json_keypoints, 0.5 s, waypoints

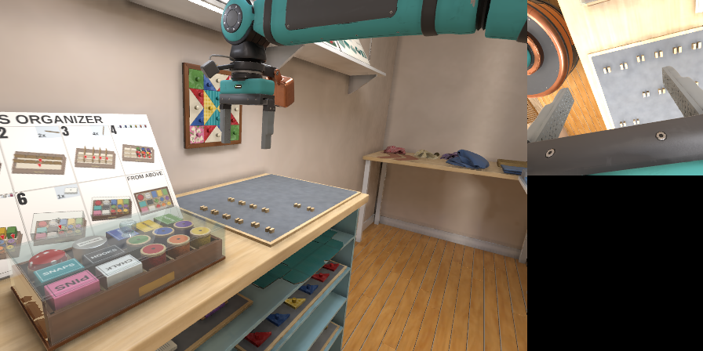R 568 -200 1076, 0 0 -100, 93 -37 0, 103. Camera 365 355 1136, 27 -94 -22, -96 -28 4
{"arm": {"points": [567.8, -200.5, 1195.5, 510.8, -177.0, 1075.5, 625.2, -222.9, 1075.6]}}

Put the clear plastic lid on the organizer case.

{"arm": {"points": [516.5, -280.1, 1220.5, 456.2, -255.3, 1100.7, 576.8, -303.7, 1100.4]}}
